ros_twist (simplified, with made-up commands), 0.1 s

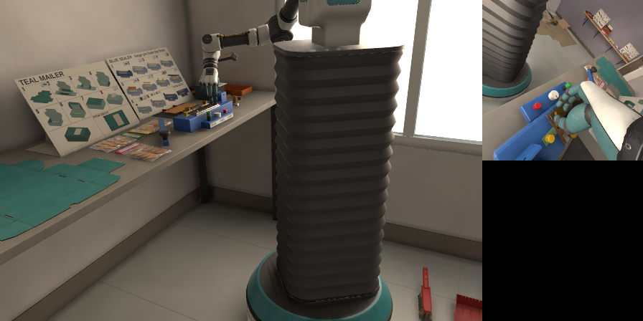R 337 -451 865, 1 0 -100, 19 98 0, 15, tips 16 32 124, 24 62 125, 6 62 124, -10 43 56, -22 42 51. Base. Camera 397 1229 1277, -9 -92 -38, -99 12 -5

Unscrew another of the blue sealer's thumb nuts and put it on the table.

twist: {linear: {x: 0.005, y: 0.004, z: 0.008}, angular: {x: 0.01, y: 0.01, z: 1.81}}
gripper: {position: 0.013}
thumb: {thumb_x: -0.008, thumb_y: -0.032, thumb_z: 0.010}
index: {index_x: 0.009, index_y: 0.027, index_z: 0.008}
middle: {middle_x: 0.000, middle_y: 0.018, middle_z: 0.009}
ring: {ring_x: 0.000, ring_y: 0.000, ring_z: 0.000}
little: {little_x: 0.000, little_y: 0.000, little_z: 0.000}
cmd_vel: {linear: {x: 0.000, y: 0.000}, angular: {z: 0.00}}
